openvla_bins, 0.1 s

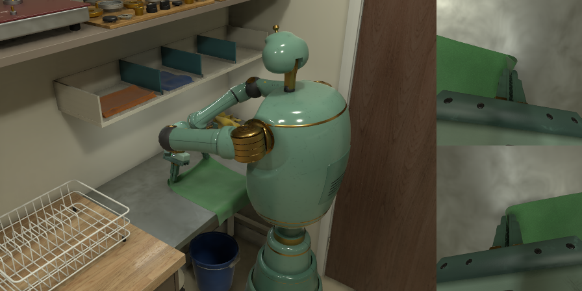R -58 50 2045, 16 76 63, 79 28 -55, 3. L -192 138 1877, -16 95 27, -79 -28 54, 3. Base. Camera 1919, -1 -88 -48

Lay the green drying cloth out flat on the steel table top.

128 128 128 128 128 128 12 128 128 128 128 128 128 11 133 128 128
